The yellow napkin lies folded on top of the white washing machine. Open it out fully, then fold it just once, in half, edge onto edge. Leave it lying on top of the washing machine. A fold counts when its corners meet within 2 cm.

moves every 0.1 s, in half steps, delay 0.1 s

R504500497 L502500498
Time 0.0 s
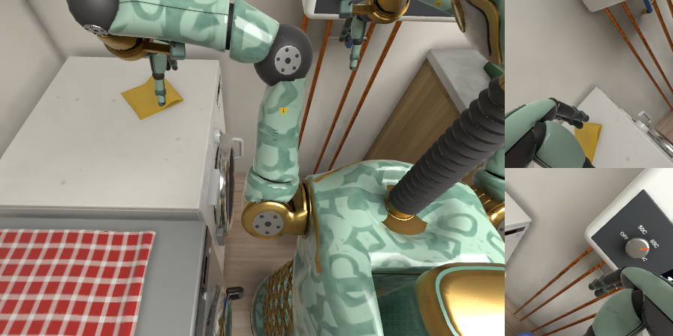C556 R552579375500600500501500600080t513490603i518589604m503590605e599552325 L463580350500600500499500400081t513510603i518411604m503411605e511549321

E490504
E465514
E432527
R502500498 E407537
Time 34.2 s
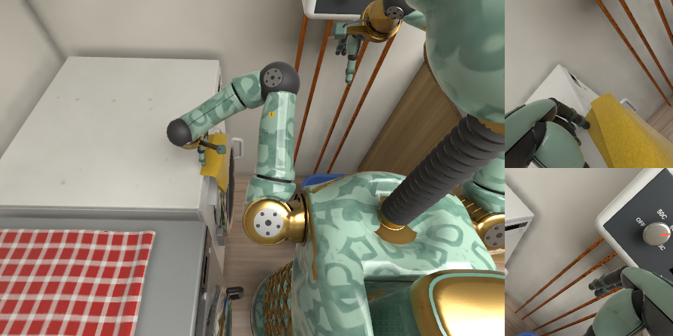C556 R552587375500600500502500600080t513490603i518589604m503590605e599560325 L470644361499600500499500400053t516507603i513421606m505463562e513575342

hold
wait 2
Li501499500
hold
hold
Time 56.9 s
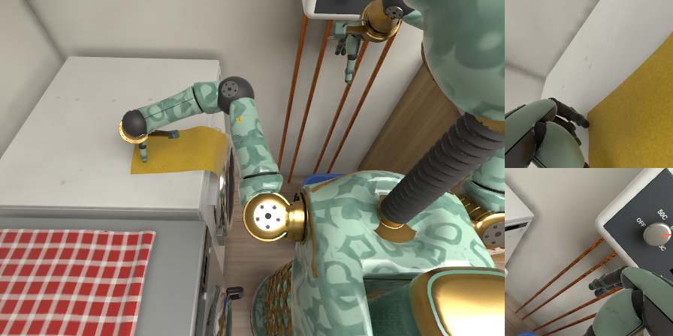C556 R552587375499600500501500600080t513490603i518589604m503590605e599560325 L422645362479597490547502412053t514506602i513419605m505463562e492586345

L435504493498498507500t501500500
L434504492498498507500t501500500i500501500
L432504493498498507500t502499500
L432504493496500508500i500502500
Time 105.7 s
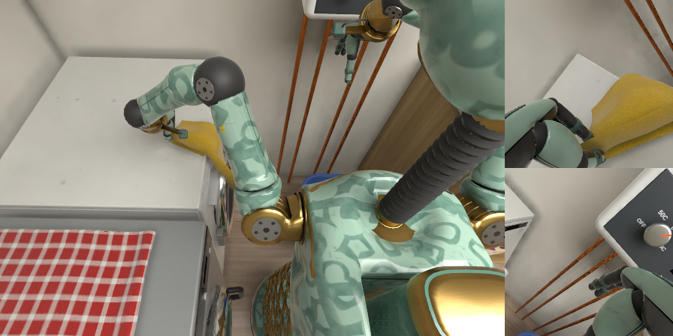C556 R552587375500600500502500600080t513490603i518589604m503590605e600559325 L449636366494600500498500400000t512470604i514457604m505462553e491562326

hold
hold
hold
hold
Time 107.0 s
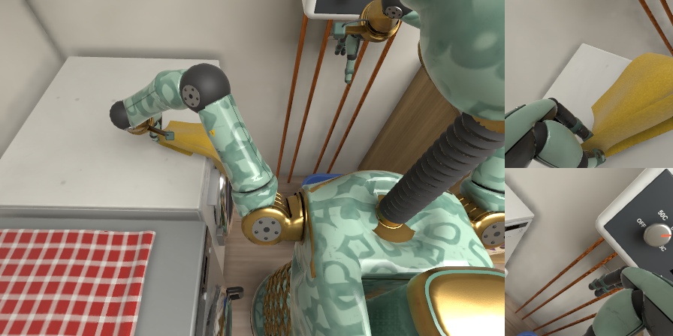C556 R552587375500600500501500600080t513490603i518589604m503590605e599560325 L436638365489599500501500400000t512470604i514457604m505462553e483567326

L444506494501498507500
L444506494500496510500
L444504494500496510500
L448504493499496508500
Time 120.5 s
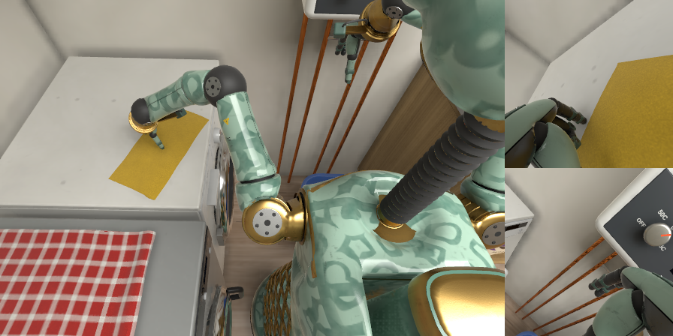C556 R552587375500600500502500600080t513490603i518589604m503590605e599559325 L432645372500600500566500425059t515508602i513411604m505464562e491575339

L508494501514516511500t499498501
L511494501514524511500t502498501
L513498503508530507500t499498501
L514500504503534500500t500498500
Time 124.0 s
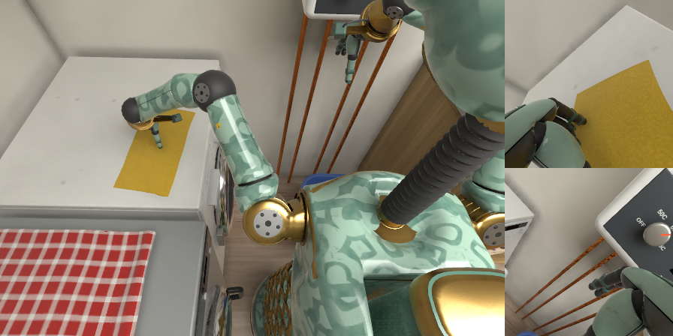C556 R552587375500600500502500600080t513490603i518589604m503590605e599560325 L434645375500600500541500409060t513510603i513412604m505464562e486576337

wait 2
Li500497499
Lt499500499
hold
Lt499499499
hold
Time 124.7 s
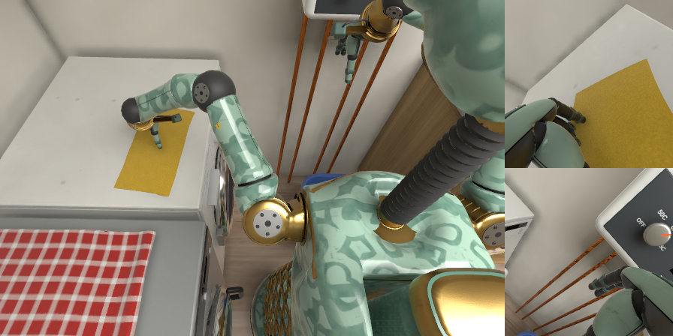C556 R552587375500600500502500600080t513490603i518589604m503590605e599560325 L434645375500600500541500409061t512510602i513409603m505464562e486576337

Lt500497501i500501500
L503502497t501496502
Lt501495502i500502501
Li500503501
Lt501496501
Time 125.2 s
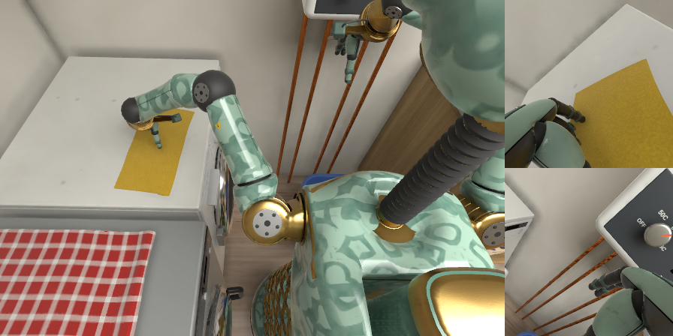C556 R552587375500600500502500600080t513490603i518589604m503590605e599560325 L434645375501600499541499409060t512509603i513408603m505464562e486576337

Lt501497500i500504501
Lt501498500i500504502
L502504499500502500500
L499498498493510498500
L493494498486522496500
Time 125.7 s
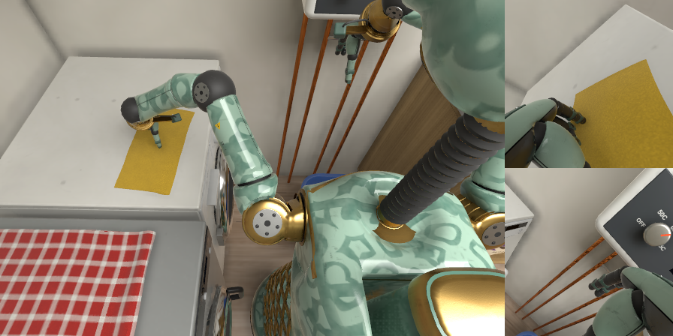C556 R552587375500600500502500600080t513490603i518589604m503590605e599560325 L434645375501600498538497407057t513506603i512411604m505464562e486577338

L489496496487530497500t500502501i501503501
L488498494493536501500t500503500
L489500493498538504500t500504500
L491502495499538506500i502502501
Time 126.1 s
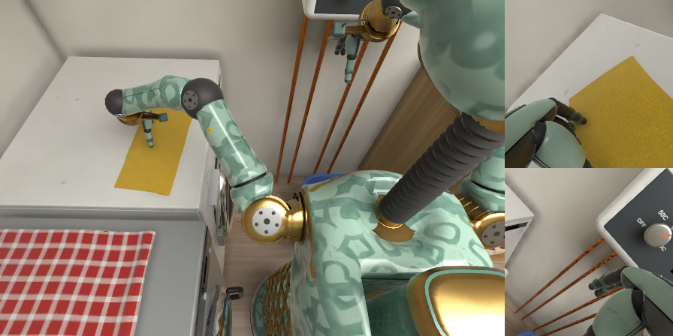C556 R552587376500600500502500600080t513490603i518589604m503590605e599560325 L431644375499600492514492401059t513509603i512412604m505464562e480580336

L489502496499538506500
L491502495500536503500
L492506493510532502500
L497510493520524499500i501501500
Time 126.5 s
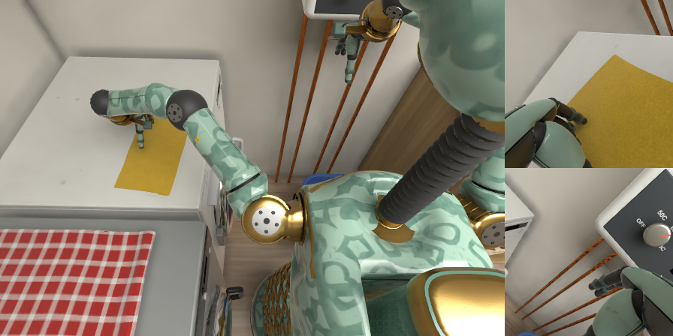C556 R552587375500600500502500600080t513490603i518589604m503590605e600560325 L428644375494600496488495401061t513511603i513411604m505464562e473584333

L519508492517510496500e491488482
L546504494506496498500e520464496
L560504495500488497500i500499500
L563504495500488497500t503497501
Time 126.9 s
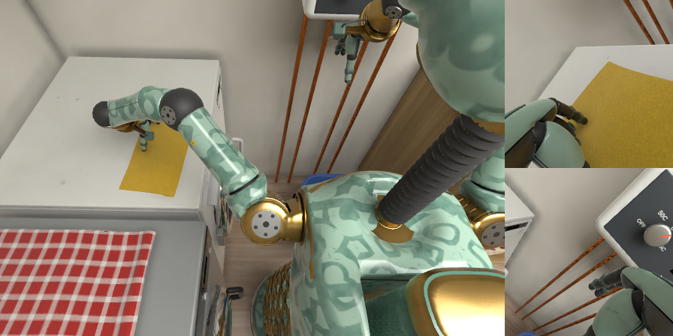C556 R552587375500600500502500600080t513490603i518589604m503590605e600560325 L435645374496600503487502401063t510513602i514412604m505464562e476577331

L563504495500490497500t504496502i499499500
L563504495
L562502494502498496500t505496502
L563502495502498496500t506495502
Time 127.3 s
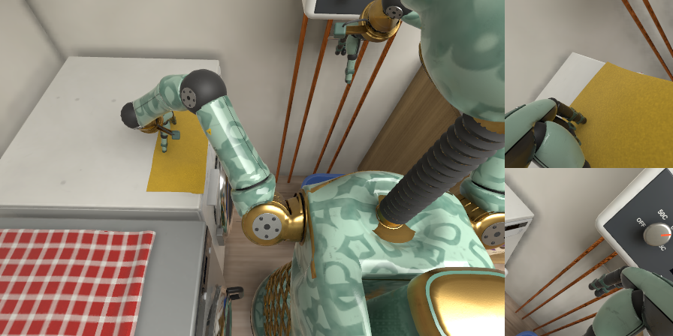C556 R552587375500600499502501600080t513490603i518589604m503590605e599560325 L448645373497600502492502400063t511513602i513411604m505464562e485570331

L563504498502498496500
L563504498501498494500t505495502
L564504497t505495502
L559504496t505495502
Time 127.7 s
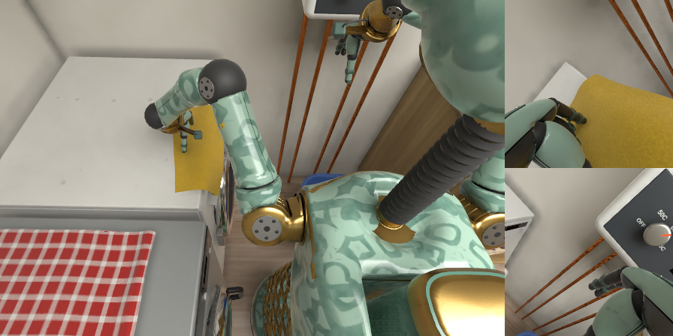C556 R552587375500600500502500600080t513490603i518589604m503590605e599560325 L461645373499600502493501400062t512512603i513411604m505464562e493566331

L539504497t505494502
L517504496
L506504498
hold
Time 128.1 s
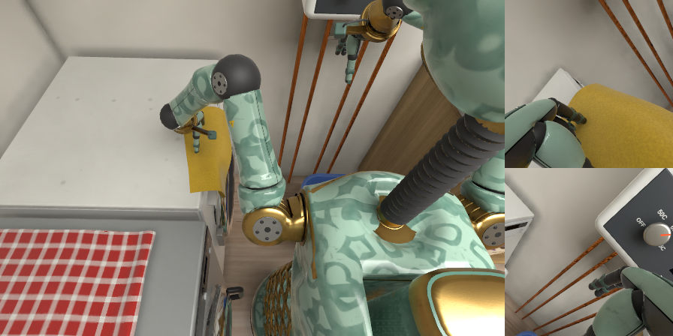C556 R552587375500600500502500600080t513490603i518589604m503590605e599560325 L466645373499600501493501400061t513511603i513411604m505464562e496564330

hold
Lt503495502
L502504499502498499500
L502506499499498498500
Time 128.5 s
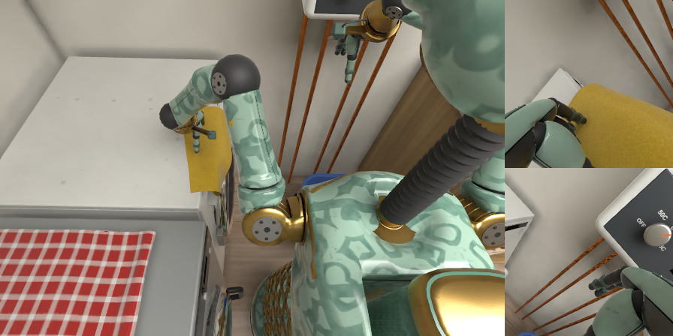C556 R552587375500600500502500600080t513490603i518589604m503590605e599560325 L466645373500600501493501400061t513511603i513411604m505464562e496564330

L502506499499504498500
L502504499502512499500t503495502
L500506500503516500500
L500506500503518500500t501496501
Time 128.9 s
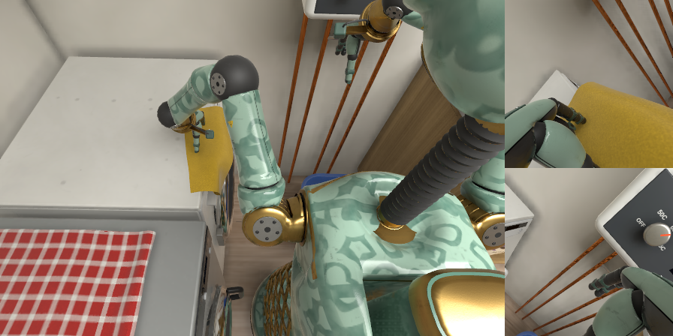C556 R552587375500600500502500600080t513490603i518589604m503590605e599560325 L466645373500600500486500401061t516511603i512411604m505464562e495565331

L500504500500520500500t499495501
L498506501502520499500t496495501
L500506500503516500500i501501500
Lt495496501
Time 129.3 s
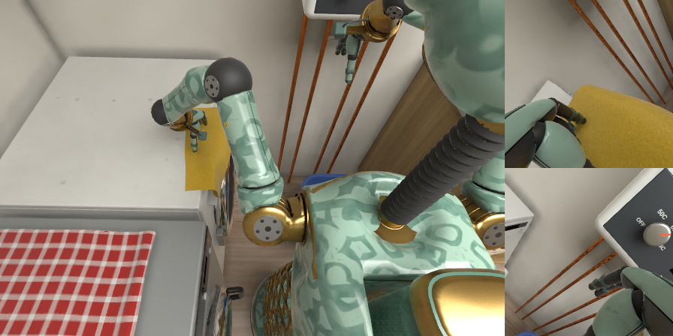C556 R552587375500600500502500600080t513490603i518589604m503590605e599560325 L466645373500600500473500404060t517510603i512411604m505464562e493567332

Lt494496501
Lt494496501i501501501
Lt494496501
hold
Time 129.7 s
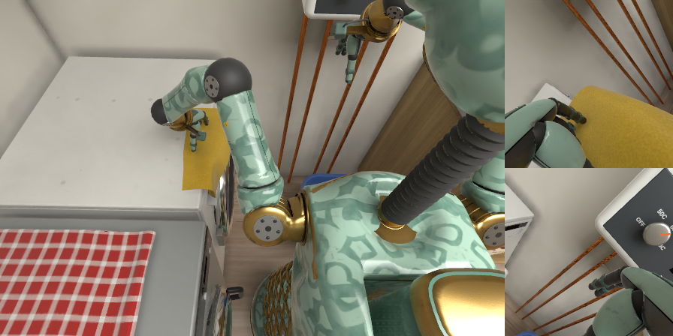C556 R552587375500600500502500600080t513490603i518589604m503590605e599560325 L466645373500600500472500404060t513510604i513411604m505464562e493567332

Lt496497500
hold
hold
hold
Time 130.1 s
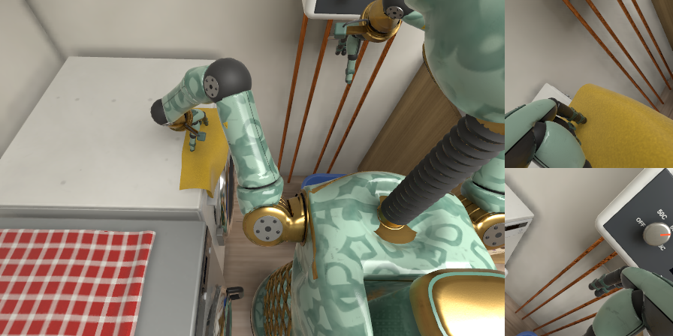C556 R552587375500600500502500600080t513490603i518589604m503590605e599560325 L466645373500600500472500404060t511510603i513411604m505464562e493567332

Lt499498500
Lt500498500
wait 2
Lt501497500
Lt501496500
Li499502500
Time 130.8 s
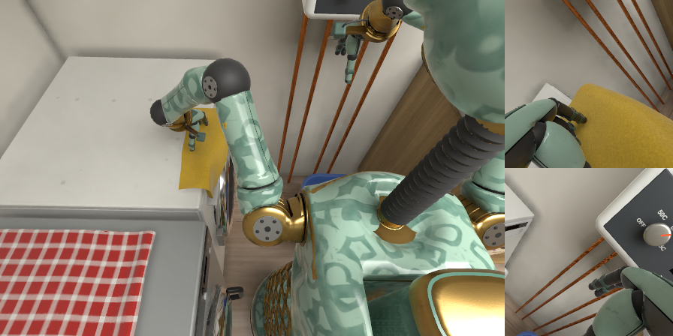C556 R552587375500600500501500600080t513490603i518589604m503590605e599560325 L466645373500600500472500404059t512508603i514411604m505464562e492567332

Lt501498500
Lt502499501
hold
hold
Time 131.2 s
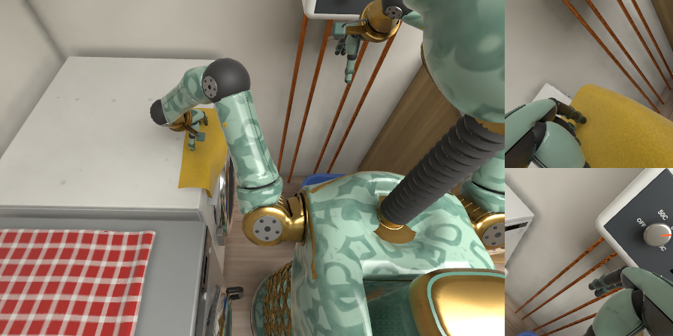C556 R552587375500600500502500600080t513490603i518589604m503590605e599560325 L466645374500600500472500404058t512508603i513411603m505464562e492567332

L500504497
hold
Lt502498500i499502500
Li500503501
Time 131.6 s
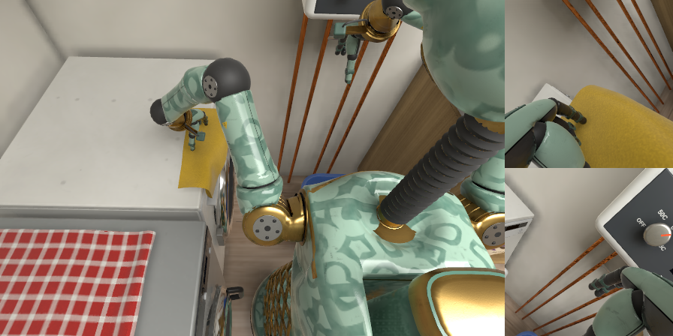C556 R552587375500600500502500600080t513490603i518589604m503590605e599560325 L466645374500600500472500404057t512507603i513412603m505464562e492567332

Lt503499500i500505501
Lt502498501i500506502
Lt502498501i500507502
Li500508502
Lt503498500i501508502
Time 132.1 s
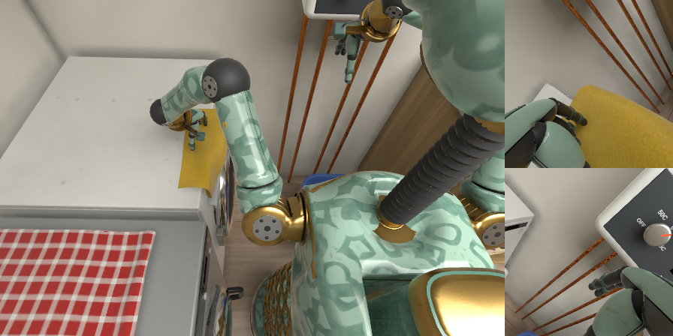C556 R552587375500600500502500600080t513490603i518589604m503590605e599560325 L466645374500600500472500404056t513508603i512415604m505464562e492567331

Li501508502
Li501508502
Lt501498501i501508502
hold
hold
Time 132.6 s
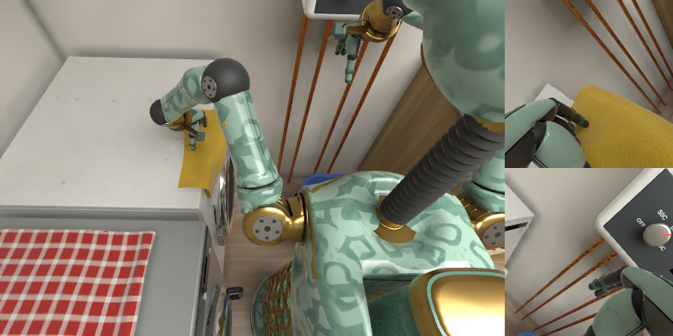C556 R552587375500600500502500600080t513490603i518589604m503590605e599560325 L466645374500600501472501404054t515507603i513418606m505464562e492566331

Lt500499500i501507501
hold
L502502496i501506501
L501484494t499499500i501505501
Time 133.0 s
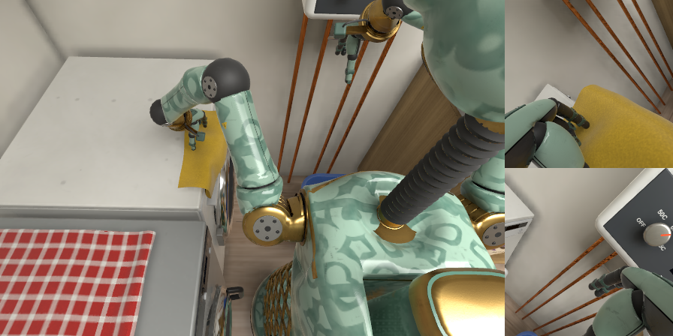C556 R552587375500600500502500600080t513490603i518589604m503590605e599560325 L466644374500600501472501404052t514507603i513420606m505464562e492566331

L498470481499496498500
L496472447500486500500t499503500i500494499e508472468
L493486415500476500500i499489498e503466456
L490494402500472500500t499504500i499489497e504472461
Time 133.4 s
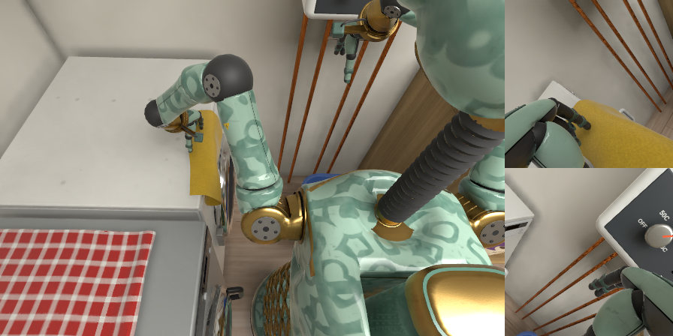C556 R552587376500600499502501600080t513490603i518589604m503590605e599560325 L464640364500600501481501402055t513508603i513418606m505464562e494560324

L488498402498472501500e513486484
L486500403497472500500e516496500
L489500416497474500500i500497499e509500505
L494500451e504502505
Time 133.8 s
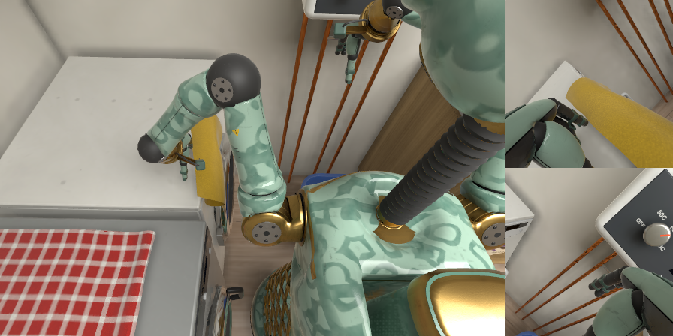C556 R552587375500600499502501600080t513490603i518589604m503590605e599560325 L461639344500600501502501400059t512511603i513415605m505464562e496558321

L499498483498496501500e502502506
hold
hold
hold
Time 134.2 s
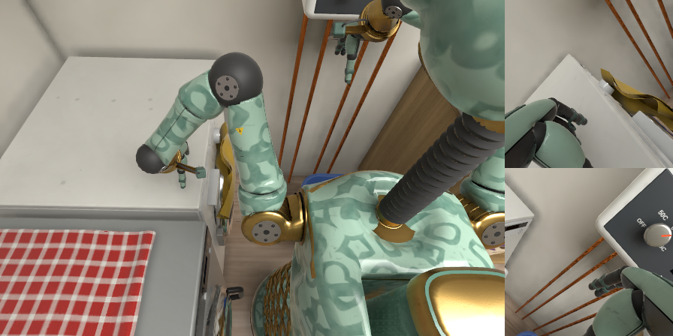C556 R552587376500600500502500600080t513490603i518589604m503590605e599560325 L461639342500600500504500400060t512511603i513413604m505464562e497558321

hold
hold
hold
hold
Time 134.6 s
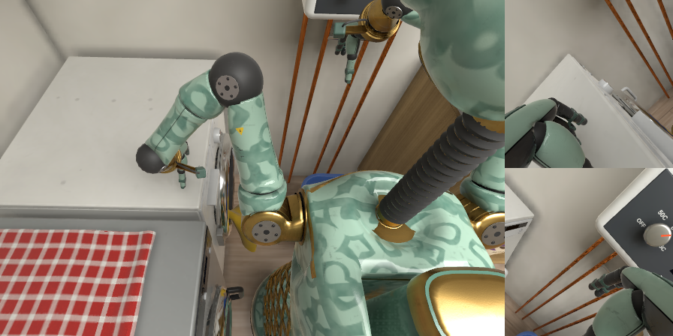C556 R552587375500600500502500600080t513490603i518589604m503590605e599560325 L461639342500600500504500400060t512511603i513413604m505464562e497558321

hold
hold
hold
hold
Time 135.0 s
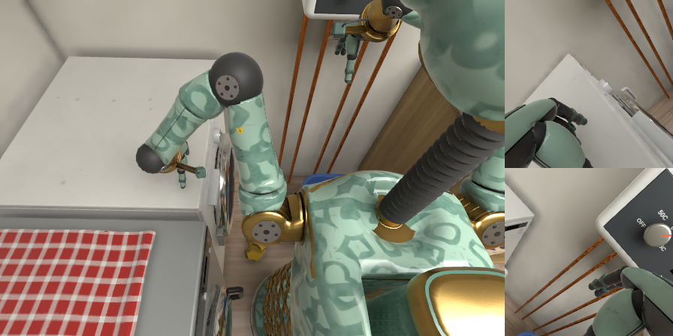C556 R552587375500600500502500600080t513490603i518589604m503590605e599560325 L461639342500600500504500400060t512511603i513413604m505464562e497558321

hold
hold
hold
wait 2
L524480532500504500500
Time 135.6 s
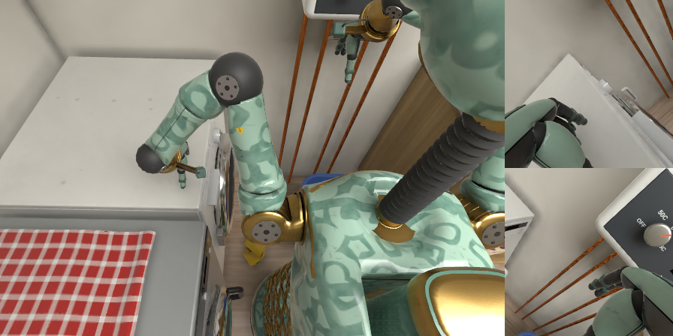C556 R552587375500600500502500600080t513490603i518589604m503590605e599560325 L461639342500600500504500400060t512511603i513413604m505464562e497558321

L545462569500508500500
L561466579500510500500
L568480578500510500500
L574496576502510499500
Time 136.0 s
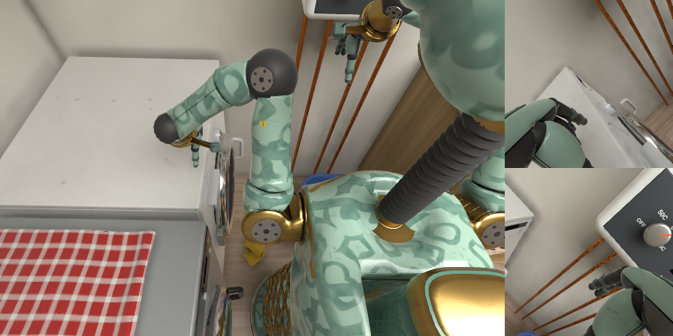C556 R552587376500600500502500600080t513490603i518589604m503590605e599560325 L473633358500600499497499400060t512511603i513412604m505464562e513559326

L579508572502512499500
L581514571503512500500e536512507
L581516571503512500500e515502496
L578520565503510497500e497500500
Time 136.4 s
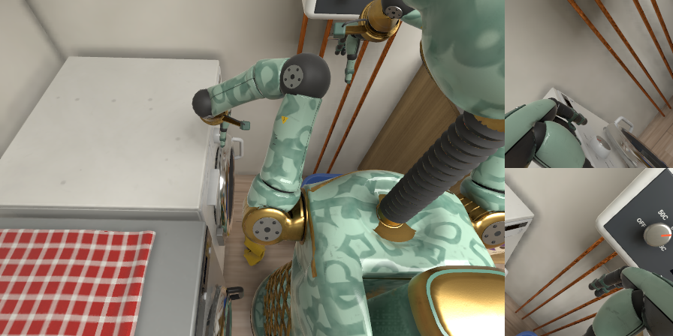C556 R552587375500600500502500600080t513490603i518589604m503590605e599560325 L489636374499600499489499401060t512511603i513412604m505464562e522561327

L575530558503510497500e486504511
L565556542e476512524
L558580527503504500500e479528540
L554590518502504499500e490544552
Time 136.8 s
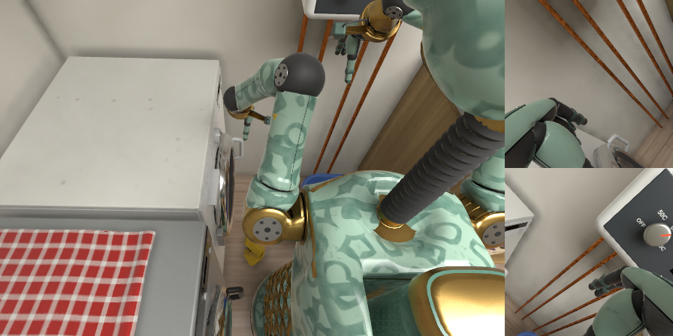C556 R552587375500600500502500600080t513490603i518589604m503590605e599560325 L504648384500600500484500401060t512511603i513412604m505464562e519564331

L551594513502504499500e504556556
L548598508e511568555
L542600502501502502500e513576551
L538602493500502500500e512582547
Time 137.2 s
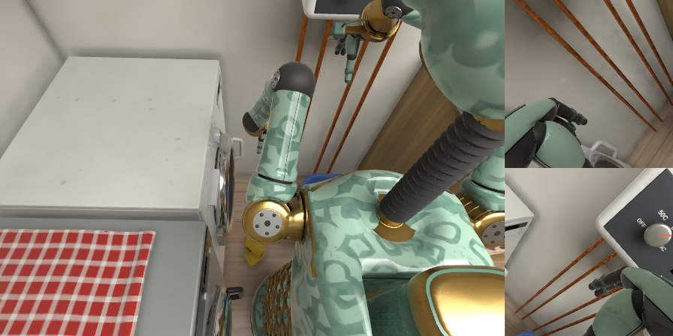C556 R552587376500600500502500600080t513490603i518589604m503590605e599560325 L513669387500600500482500402060t512511603i513412604m505464562e521578342

L535604490e507586541
L532604489e499590534
L530604489e491590528
L527604486e486596521
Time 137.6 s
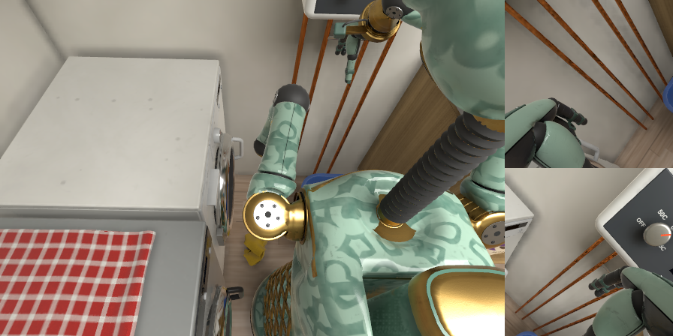C556 R552587375500600500502500600080t513490603i518589604m503590605e599560325 L521692385500600500481500402060t512511603i513412604m505464562e522596350

Re500502503 L523604481e490600510
L521602478e502600499
L519594479e498598491
L513558487
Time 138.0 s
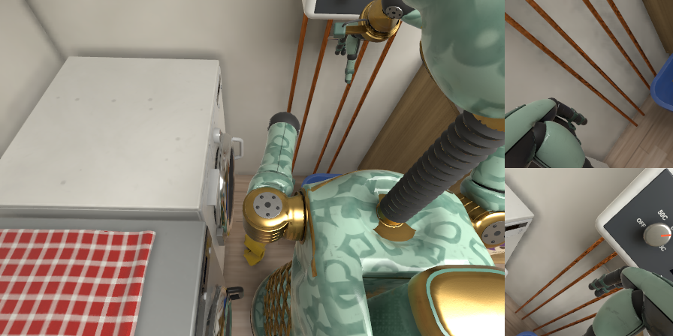C556 R552587375500600500502500600080t513490603i518589604m503590605e599559325 L525714381500600500481500402060t512511603i513412604m505464562e521617350

L505518493
L500500497
hold
hold
hold
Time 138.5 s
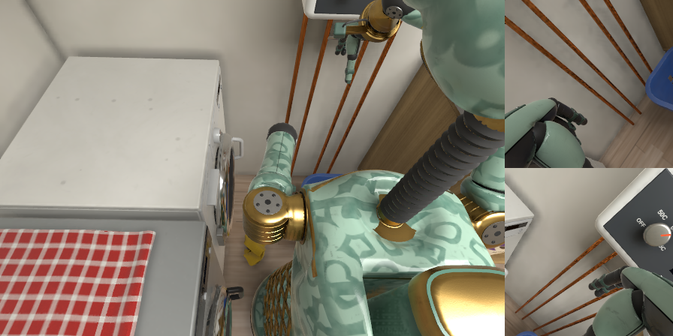C556 R552587375500600500502500600080t513490603i518589604m503590605e599559325 L526717381500600500481500402060t512511603i513412604m505464562e521620350

L500500500
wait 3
R502502496 L499500498
R502506496e499510506 L499504498e497508500
R502512499e498518507 L502512499e500516500
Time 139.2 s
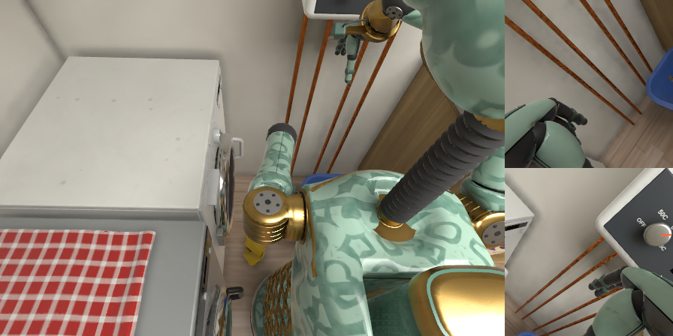C556 R552587375500600500502500600080t513490603i518589604m503590605e599560325 L525717381500600500481500402060t512511603i513412604m505464562e520621350

R502520499e497524505 L502518499e500522500
R500526497e498530504 L502524499e497528500
R502532496e498536504 L500530497e497534500
R503538497e498540504 L500536497e500540500
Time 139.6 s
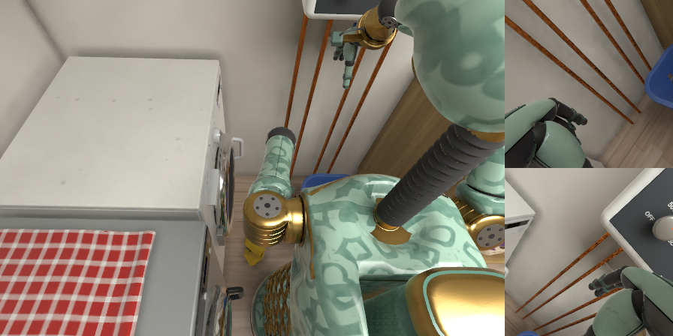C556 R552592375500600500502500600080t513490603i518589604m503590605e599566325 L525722381500600500481500402060t512511603i513412604m505464562e520626350

R503542497e500542503 L502542499e499546498
R502548496e501544504 L502548499e497552497
R500552497e502546506 L500550497e497554497
R502544499e499544506 L499544498e499548498
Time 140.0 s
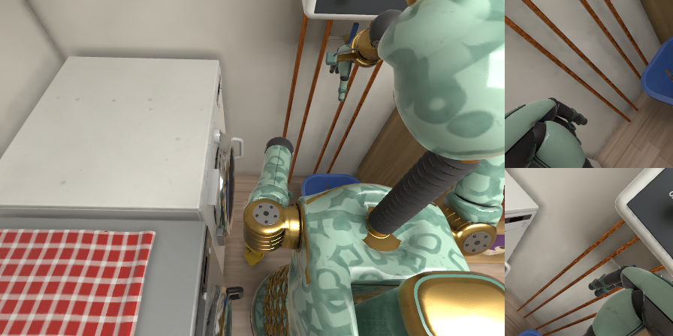C556 R552602375500600500502500600080t513490603i518589604m503590605e600575325 L525732381500600500481500402060t512511603i513412604m505464562e520637349

R502538499e498542504 L500538500e497540500
R502538496e498542504 L502536499e498540501
R502540496e498544504 L502538499e500540500
R502540496e498544504 L500540497e500542500
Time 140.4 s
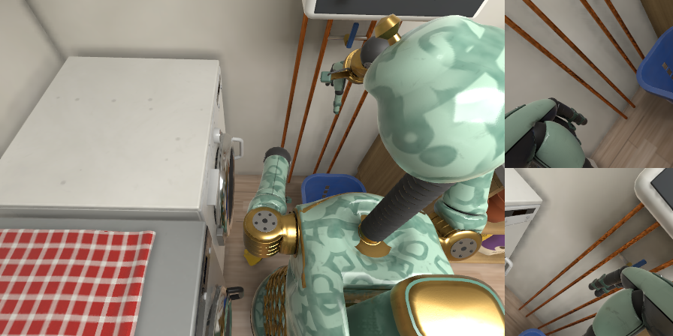C556 R552611375500600500502500600080t513490603i518589604m503590605e600583325 L525741381500600500481500402060t512511603i513412604m505464562e520645349

R500542497e498544504 L500540497e499544498
R502540499e498544504 L502538499e498542501
R502540499e498544504 L502540499e497542500
R500540497e498544504 L500540497e499542498
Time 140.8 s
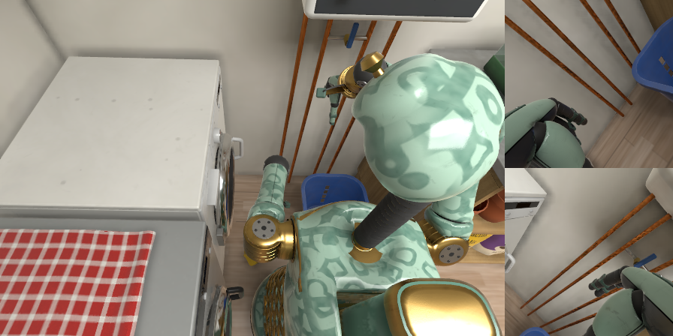C556 R552620375500600500502500600080t513490603i518589604m503590605e600592325 L525750381500600500481500402060t512511603i513412604m505464562e520654349

R500542497e501544504 L500540497e499544498
R503542497e500542503 L502540499e499544498
R503540497e500542503 L500540500e500542500
R500538497e498544504 L500538500e500542500
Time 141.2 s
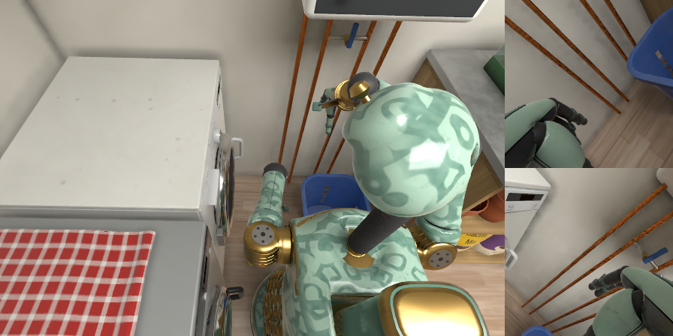C556 R552629375500600500502500600080t513490603i518589604m503590605e600601325 L525759381500600500481500402060t512511603i513412604m505464562e520663349

R500540497e498544504 L502536499e498540501
R502540499e498544504 L500538497e498540501
R502538499e498544504 L500538497e500542500
R500542497e500542503 L502542499e499546498
